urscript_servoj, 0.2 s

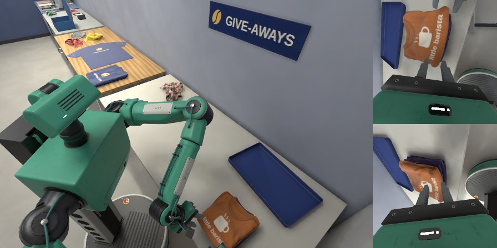R joints 65 54 -67 110 -90 62 -92, 587 -172 138, 20 57 -80, -56 -60 -56, 32. L joints 109 -7 -114 108 74 -86 68, 491 -81 137, 55 23 -80, -56 -60 -56, 32. Torso joints 607. Base. Camera 499 -371 950, -12 72 -69, 99 16 0
servoj([1.1373, 0.9485, -1.1775, 1.9135, -1.5744, 1.0787, -1.6083]) # right
rq_move(182) # right
servoj([1.9016, -0.1136, -1.9981, 1.8784, 1.2953, -1.4993, 1.1864]) # left
rq_move(180) # left
set_torso([0.607])
set_base([0.000, 0.000, 0.0000])

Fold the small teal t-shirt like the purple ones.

servoj([1.2414, 0.9007, -1.1846, 1.8811, -1.5276, 1.2611, -1.5367]) # right
servoj([1.9162, -0.0279, -1.9073, 1.8935, 1.3665, -1.4622, 1.1206]) # left
set_base([0.000, 0.000, -0.0002])
